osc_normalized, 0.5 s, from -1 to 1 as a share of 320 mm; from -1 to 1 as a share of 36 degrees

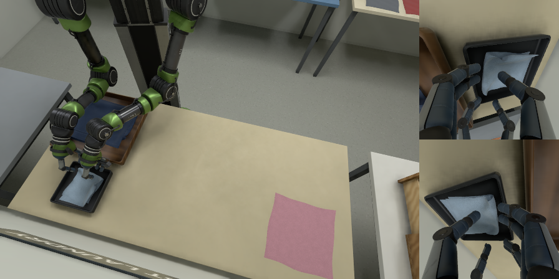R 513 -324 68, 27 4 -96, -82 53 -21, 30, tips 0 -24 145, 12 23 147, -12 23 147. L 555 -233 75, 17 -23 -96, 85 -45 26, 30, tips 0 24 146, 12 -23 146, -12 -23 147. Base. Camera 922 214 1016, -46 7 -88, 9 100 3

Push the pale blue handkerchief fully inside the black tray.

[-0.006, -0.008, 0.050, 0.000, 0.000, 0.000, 0.52, 0.000, 0.000, 0.000, 0.000, 0.000, 0.000, 0.000, 0.000, 0.000, 0.008, 0.010, 0.040, 0.027, 0.072, 0.000, 0.52, 0.000, 0.000, 0.000, 0.000, 0.000, 0.000, 0.000, 0.000, 0.000, 0.000, 0.000, 0.000]
